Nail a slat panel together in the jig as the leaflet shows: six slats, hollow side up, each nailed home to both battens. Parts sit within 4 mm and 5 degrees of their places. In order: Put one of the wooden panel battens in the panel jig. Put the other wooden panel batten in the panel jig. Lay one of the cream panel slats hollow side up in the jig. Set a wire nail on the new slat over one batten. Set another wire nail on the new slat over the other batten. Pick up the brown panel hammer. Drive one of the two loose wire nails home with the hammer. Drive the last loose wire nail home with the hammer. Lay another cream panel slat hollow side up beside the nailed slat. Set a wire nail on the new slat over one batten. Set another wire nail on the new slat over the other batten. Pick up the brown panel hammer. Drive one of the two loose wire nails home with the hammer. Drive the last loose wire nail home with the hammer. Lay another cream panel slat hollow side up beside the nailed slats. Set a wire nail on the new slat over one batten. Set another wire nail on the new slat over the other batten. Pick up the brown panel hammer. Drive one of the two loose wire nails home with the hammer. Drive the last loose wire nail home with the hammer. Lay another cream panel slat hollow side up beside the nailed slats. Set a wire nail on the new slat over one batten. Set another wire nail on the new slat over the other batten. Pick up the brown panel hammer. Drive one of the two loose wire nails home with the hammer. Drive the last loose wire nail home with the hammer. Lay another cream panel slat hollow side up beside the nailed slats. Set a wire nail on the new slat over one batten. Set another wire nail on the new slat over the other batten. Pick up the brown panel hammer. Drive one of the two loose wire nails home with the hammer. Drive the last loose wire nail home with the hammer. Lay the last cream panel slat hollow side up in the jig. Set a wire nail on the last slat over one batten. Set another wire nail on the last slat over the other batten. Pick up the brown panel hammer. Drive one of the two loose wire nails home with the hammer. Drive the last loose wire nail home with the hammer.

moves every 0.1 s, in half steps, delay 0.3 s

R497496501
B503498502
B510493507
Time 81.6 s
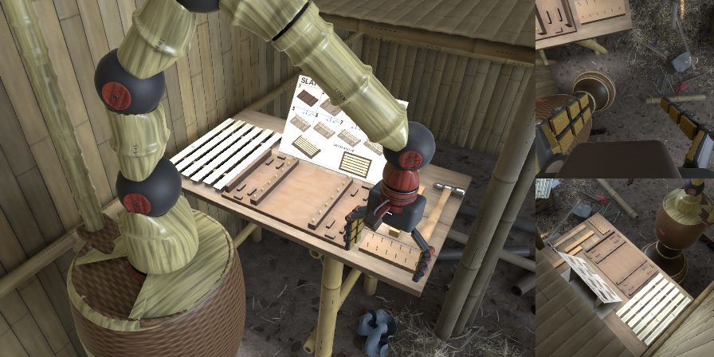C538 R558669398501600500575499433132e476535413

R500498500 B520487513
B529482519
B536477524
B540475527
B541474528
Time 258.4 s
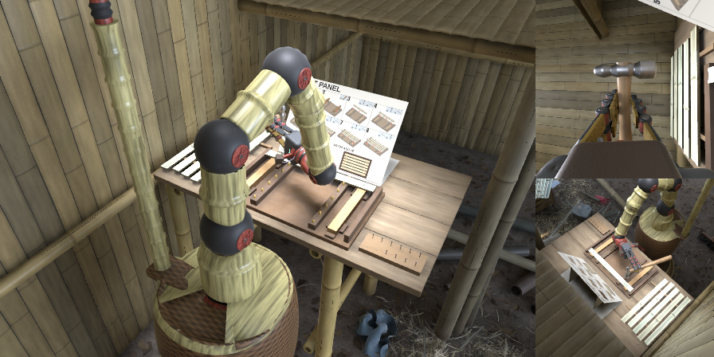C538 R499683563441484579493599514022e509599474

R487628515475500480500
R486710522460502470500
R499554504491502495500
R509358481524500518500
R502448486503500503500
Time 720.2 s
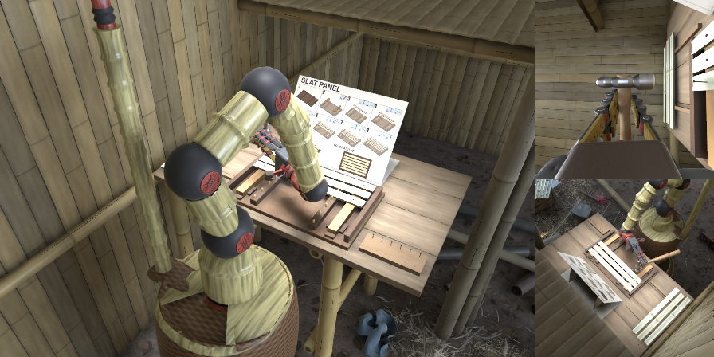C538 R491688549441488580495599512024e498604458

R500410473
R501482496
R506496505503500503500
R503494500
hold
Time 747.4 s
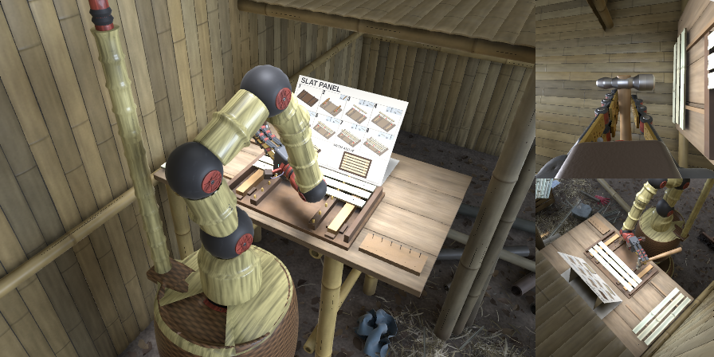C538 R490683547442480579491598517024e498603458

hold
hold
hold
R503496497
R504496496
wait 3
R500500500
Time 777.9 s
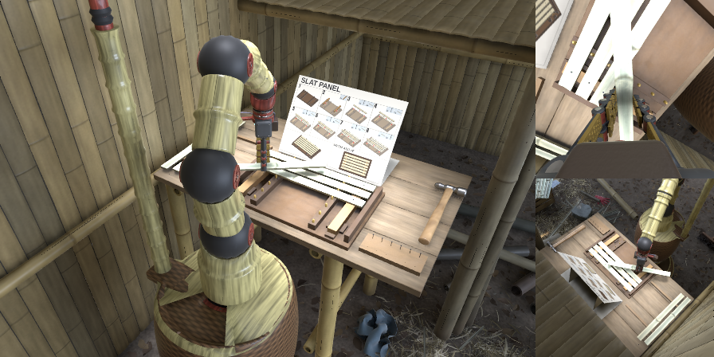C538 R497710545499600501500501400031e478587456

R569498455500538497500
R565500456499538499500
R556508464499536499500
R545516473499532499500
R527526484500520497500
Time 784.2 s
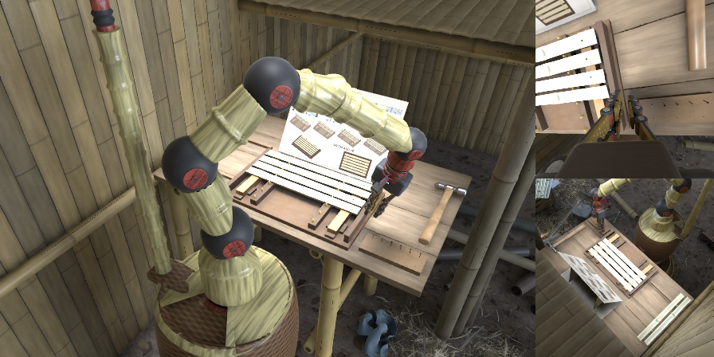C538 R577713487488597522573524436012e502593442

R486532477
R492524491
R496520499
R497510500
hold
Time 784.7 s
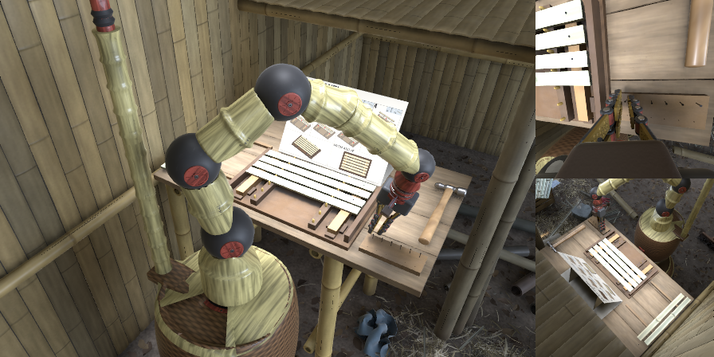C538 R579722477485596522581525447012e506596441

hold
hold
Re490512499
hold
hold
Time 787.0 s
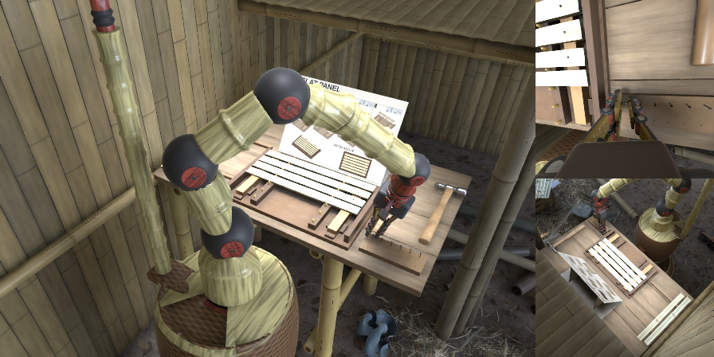C538 R578725478485596522581525447012e505598441

R503498497
hold
R499496499
hold
hold
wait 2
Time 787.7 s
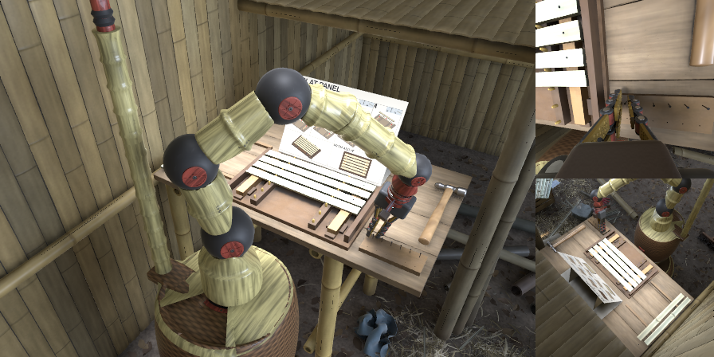C538 R578725477485596522581525447012e506598441

hold
hold
R499496499500500500489
hold
hold
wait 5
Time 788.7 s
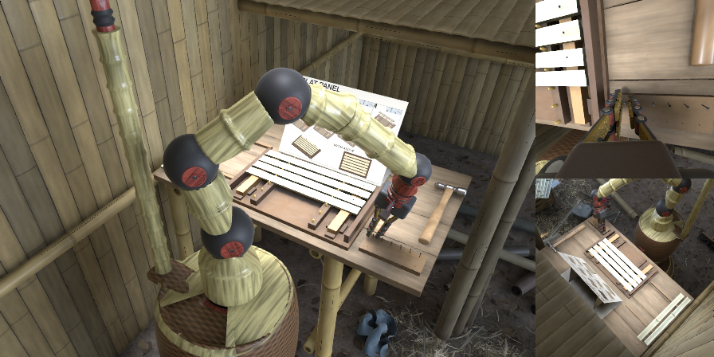C538 R578725477485596522581525447008e506598441

hold
hold
hold
hold
R497488500
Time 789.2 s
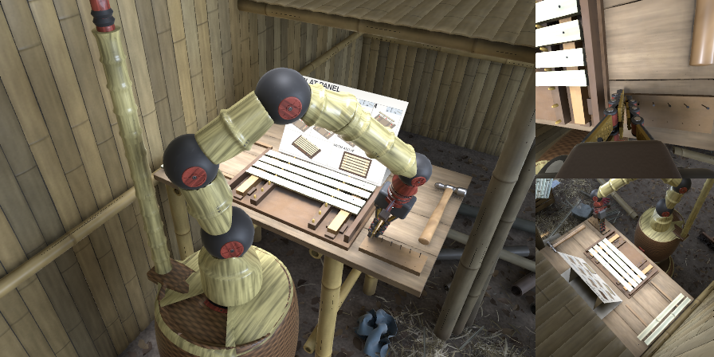C538 R578725477485596522581525447002e506598441

R497476500
R497460500
R494450500
R481434513499500499500
R464428529
R438450549499500499500
R419480565499500499500
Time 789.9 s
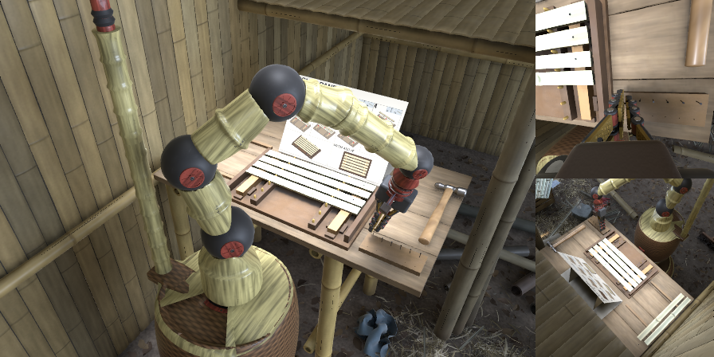C538 R578718477485596522581524447002e502595440

R411498571499500499500
R411498574
R412498572501500499500
R412498572500500497500
R410498572
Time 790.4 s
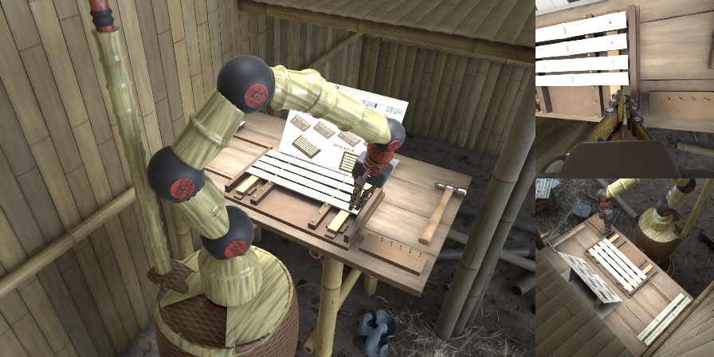C538 R564709489488597520582521446002e487590439

R410498572500500500500
R411498571500500500500
R414498571500498500500
R412498572500498500500
R414498573501500499500
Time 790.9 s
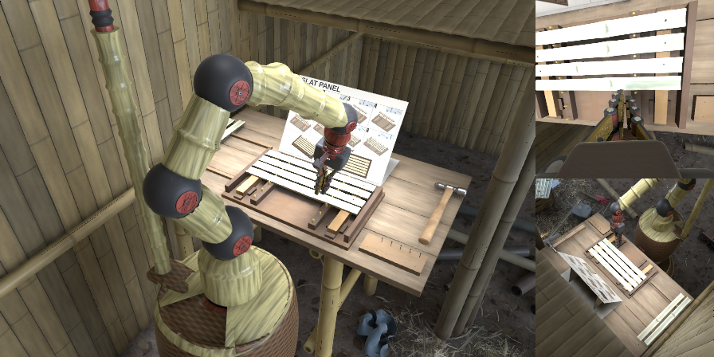C538 R539709510491598518582518446002e478589437

R414498573501500499500
R414498571500500500500
R412498572500500500500
R412498572500500500500
R418498569500500500500
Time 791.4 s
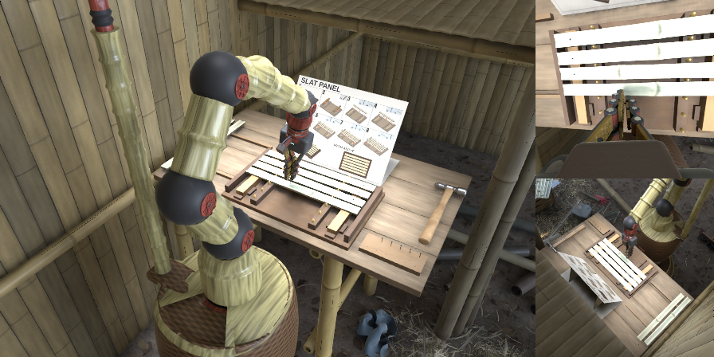C538 R516709530494598517583514446002e477588439

R427502561500500500500
R450512541
R474522520
R492516503501500501500
hold
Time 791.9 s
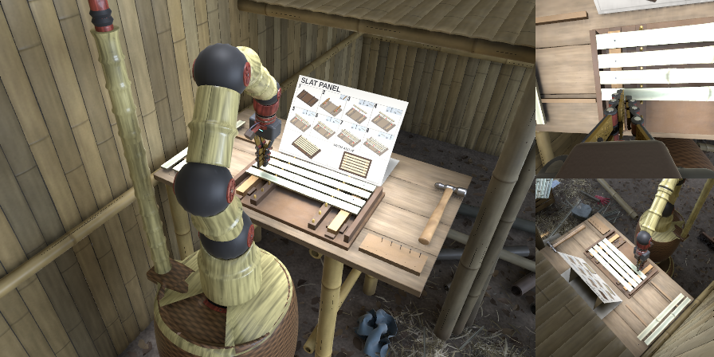C538 R495709547496599515583512445002e477588449

hold
hold
hold
R501498499
hold
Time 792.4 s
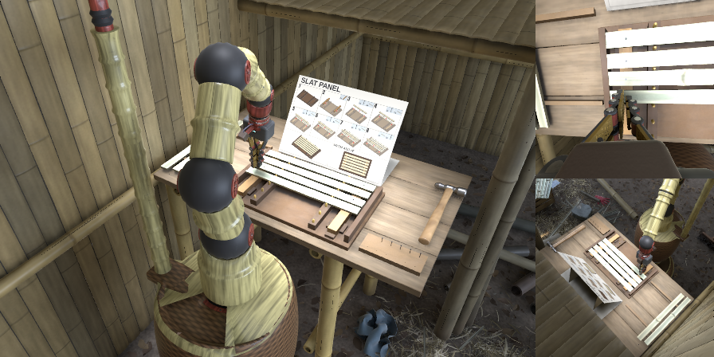C538 R490712551495599515583512446002e477589452

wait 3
R501498496
R504496496
hold
hold
R500498497
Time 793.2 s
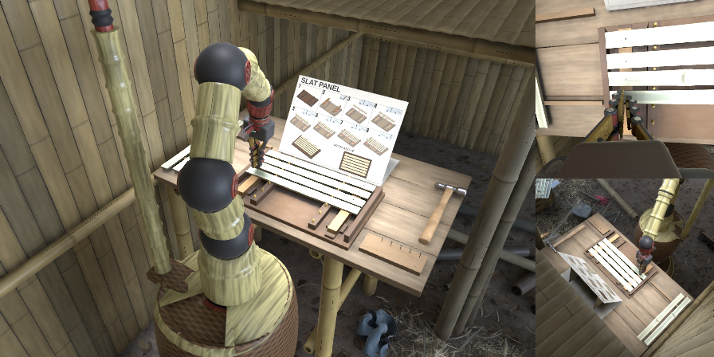C538 R490712551495599515583512446002e477589453

hold
R500502500
R500508503503500500500
R500512503
R500512500503500500500
R500508497
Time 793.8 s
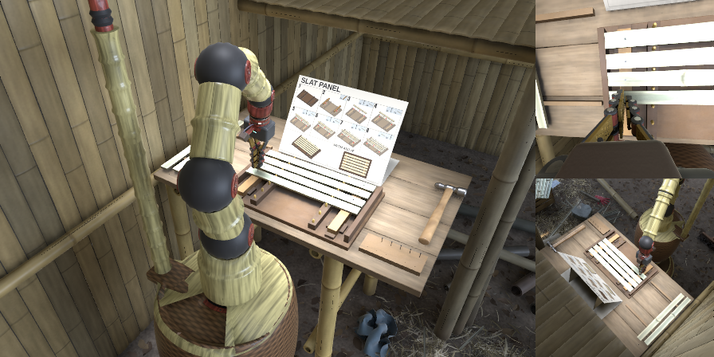C538 R490713551496599515583512446002e477589453

hold
hold
hold
hold
hold
hold
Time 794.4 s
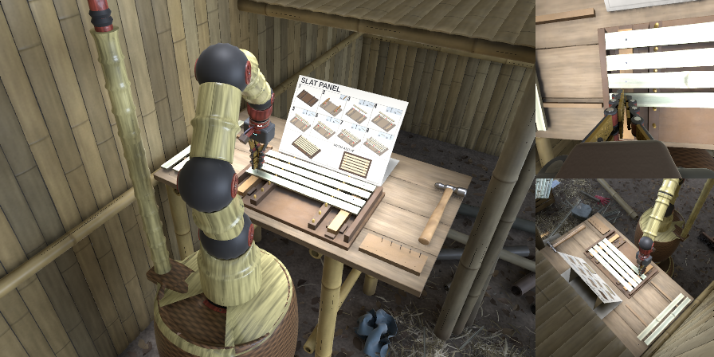C538 R490714552496598517583513446002e477590454

hold
R500508494503500505500
R500510494506500511500
R501510493509500514500
R501512493509500514500
R501514493508500512500
R501514493506500511500
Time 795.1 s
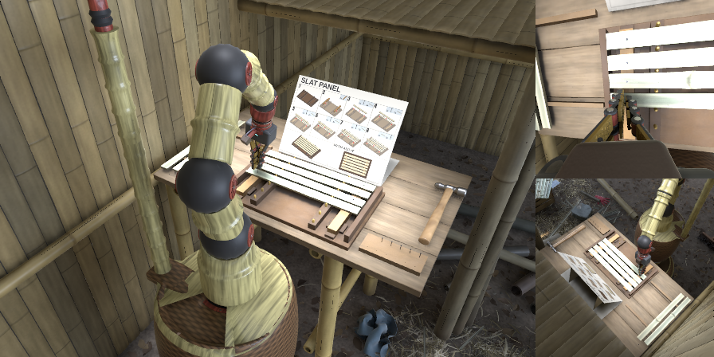C538 R490715552492598519582518446002e478590453

hold
hold
hold
hold
hold
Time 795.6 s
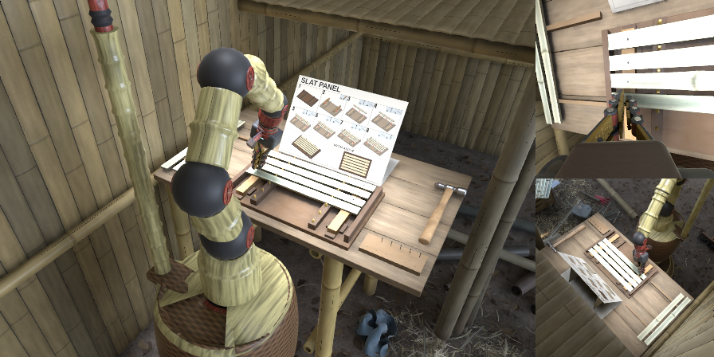C538 R491715552482595526580529448002e479591450

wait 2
R498516493503500505500
R498516493506500511500
R497518492508500515500
R497518492508500515500
R497520492507500514500
R495520493506500511500
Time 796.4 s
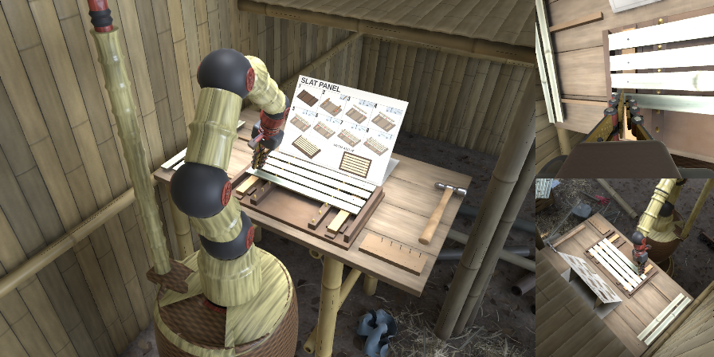C538 R491715551479593529579534449002e479591450

R495520493
Re499528499
hold
hold
R494520495499500501500
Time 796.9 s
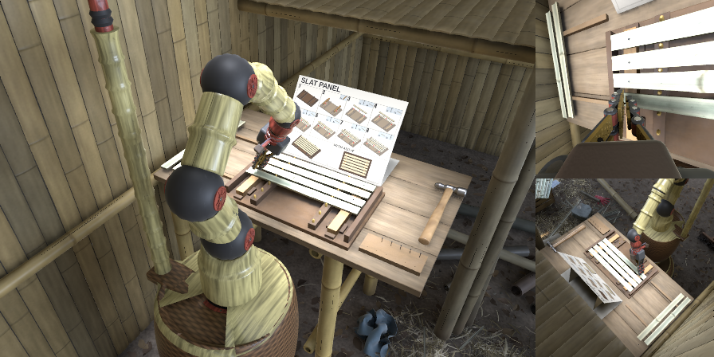C538 R492715551469588535575545451003e480593448

hold
hold
R494522495502500504500
R494522495505500510500
R493524493507500514500
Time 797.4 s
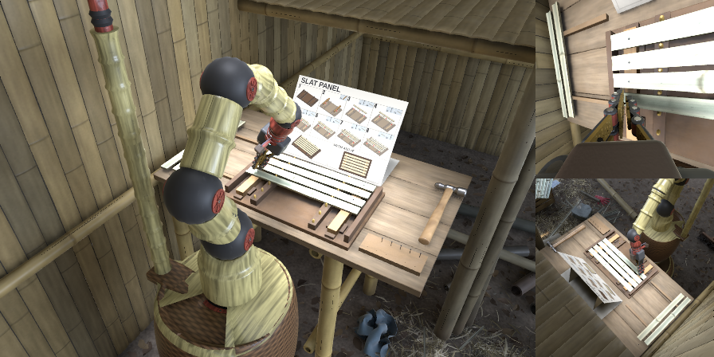C538 R492715551469588535575546451003e480594448

R491524495507500514500
R491524495506500511500
R491526495505500510500
hold
R490524496
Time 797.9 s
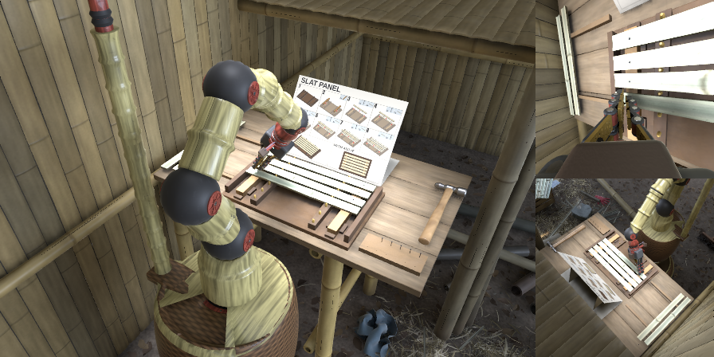C538 R492715550462583540570554454003e481596448

Re500518506
hold
hold
hold
hold
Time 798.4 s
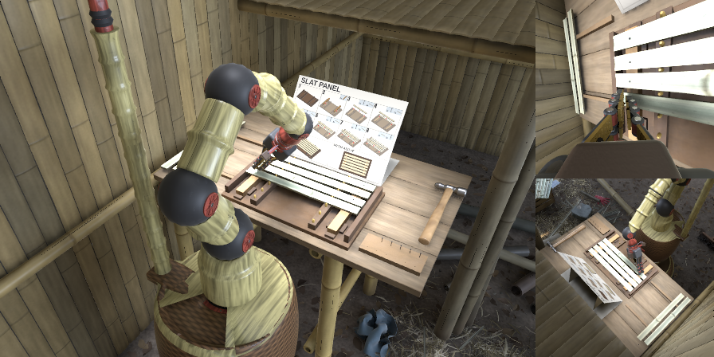C538 R492715550458580542568559456003e481598448

R490528496
R489530498
hold
hold
hold
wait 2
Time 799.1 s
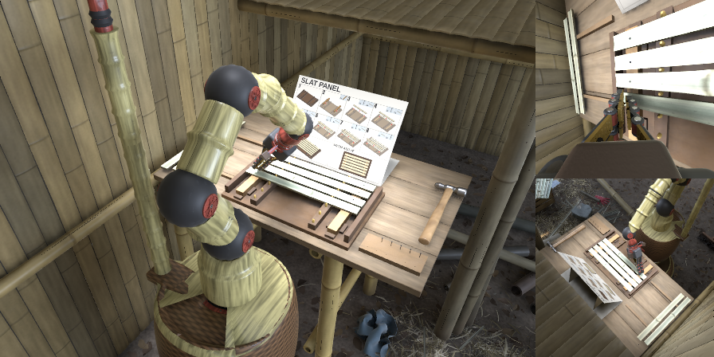C538 R492715550458580543568559456003e481598448

hold
hold
R490534496
R490536496
R490536496
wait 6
R491526498
R493516496
R496504496
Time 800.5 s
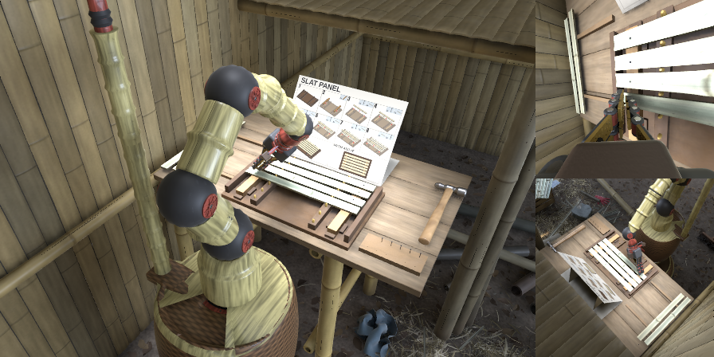C538 R492716550457580543567560456003e481598448

R497494497
R498484496500498500500
R500476497
R500480497501500501500
hold
